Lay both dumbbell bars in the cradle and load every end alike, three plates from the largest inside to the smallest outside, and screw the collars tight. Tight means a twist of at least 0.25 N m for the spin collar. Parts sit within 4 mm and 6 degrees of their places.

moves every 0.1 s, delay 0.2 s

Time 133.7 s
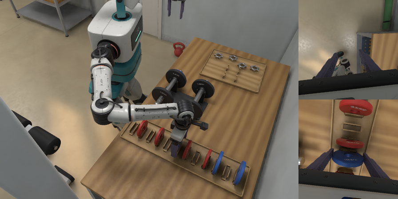C549 R528735382500600500451500413103e453666381 L540708620500600500592500460075e479672652

R500500499500500500490
hold
hold
hold
R500493499
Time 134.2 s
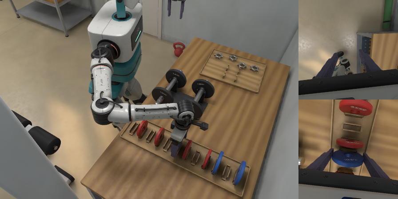C549 R528735382500600500450500413103e453666381 L540708620500600500592500460075e479672652

R500484498
R501472500
R500464501
R500463502
R501465502
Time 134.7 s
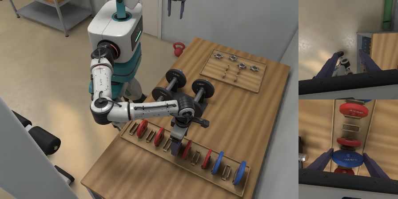C549 R528726381500600500450500413103e453664381 L540708620500600500592500460075e479672652

R501466501
R501466501e506488503
R502465502e506487503
R503465504e508488503
R504470509499498500500e510488504
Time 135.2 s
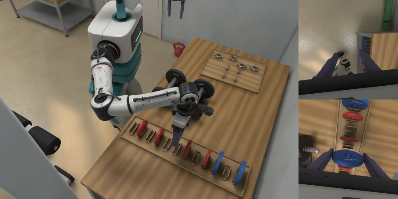C549 R528708382500600501450500413103e456659383 L540708620500600500592500460075e480673652

R506476515499495500500
R510482524498490500500
R514488531498485499500
R517494536498483499500
R519496539498483499500
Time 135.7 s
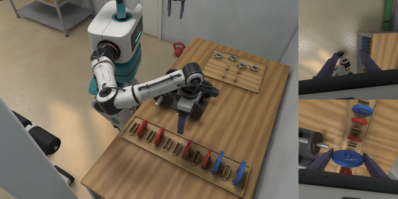C549 R533697392501600498464498407103e463654385 L540708620500600500592500460075e480673652

R520498541497482500500e524491511
R521497541497482499500e525491513
R520497540498483499500e525493514
R519499540498483499500e525494515
R520498540498483499500e526493517
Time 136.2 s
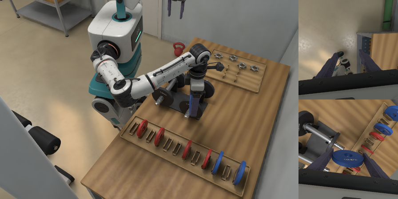C549 R545696414503600493497493400103e476651391 L540708620500600500592500460075e480673652

R520496540498483499500e526493519
R520496541498483499500e526493521
R519498541498483499500e526494523
R519498541498483499500e525495524
R519498540497482499500e524495526
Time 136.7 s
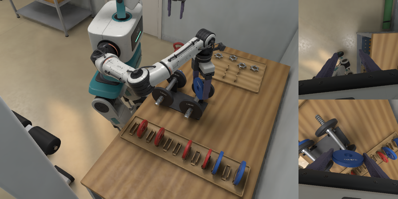C549 R556696436507599491530489405103e491647402 L540708620500600500592500460075e480672652

R520497541497482499500e523495529
R520497541498483499500e522495531
R521496542498483499500e521496533
R522497542497483499500e521497535
R521499541497483499500e519498536
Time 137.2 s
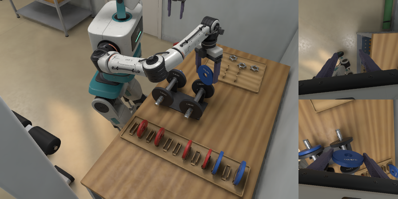C549 R568696459512599489560484421103e504645419 L540708620500600500592500460075e480673652

R519500540498483498500e515499534
R516503536498483498500e512502530
R514506530498485499500e510503526
R510514521498490499500e507507517
R506521512499495499500e505510507
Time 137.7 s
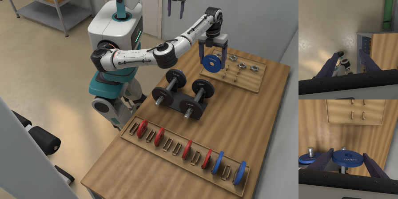C549 R579698480516598489581480445103e513646437 L540708620500600500592500460075e479672652

R502526504e503512498
R498528499e501513493
R497529496e501514491
R498529496e501514492
R498529497e501514494
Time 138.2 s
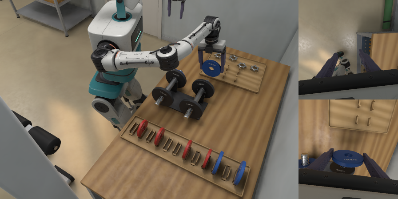C549 R580714482518598489583479449103e515653437 L540708620500600500592500460075e480672652

R497528497e500514494
R498520497e500510496
R498514498e500507497
R498505499e500503498
R499500500e500500499
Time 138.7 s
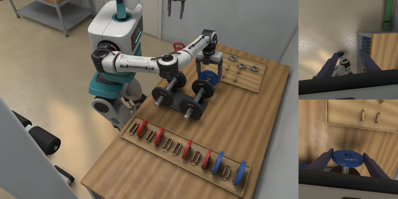C549 R579728481518598489583479449103e515660434 L540708620500600500592500460075e480673652

Re500499500
hold
hold
hold
hold
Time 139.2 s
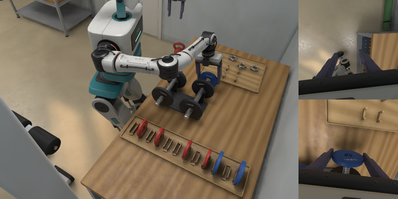C549 R579729480518598489583479449103e515661433 L540708620500600500592500460075e479672652

hold
R499496500
R499495498
R498495497
R498496496
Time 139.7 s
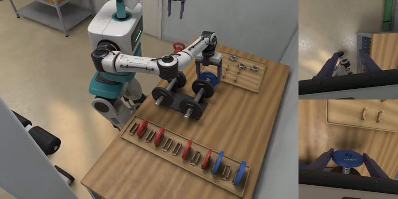C549 R579729480518598489583479449103e515660433 L540708620500600500592500460075e479672652

R497497496
R497497495
R497497495
R497497495
R497498496
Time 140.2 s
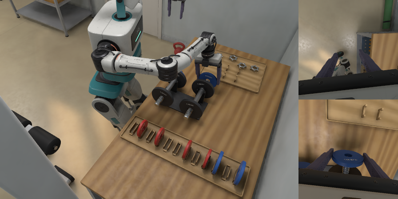C549 R578728477518598489583479449103e514660430 L540708620500600500592500460075e479672652

R497498495
R497497494
R497497495
R497497495
R497497495
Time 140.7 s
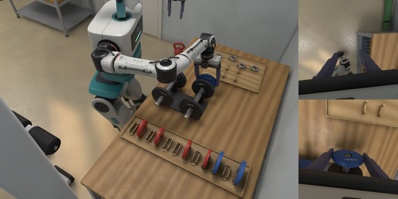C549 R576728475518598489583480449103e513660427 L540708620500600500592500460075e479672652

R497497495
R497498496
R498498496
R497497495
R497497495
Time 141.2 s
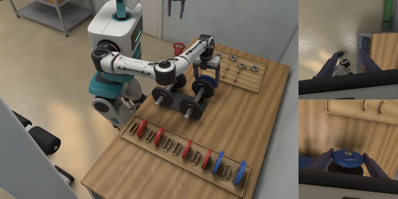C549 R575728473518598489583479449103e512660425 L540708620500600500592500460075e479672652

R497497495
R497497496
R497497496e497496496
R496497495e497496496
R497498495e497498495
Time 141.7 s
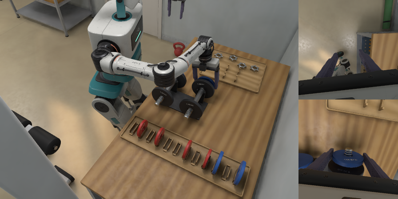C549 R573728470518598489583479449103e510660422 L540708620500600500592500460075e479672652

R497498496e498498496
R497497496e498498496
R497497495e497499496
R497498495e497499496
R497498496e497499496
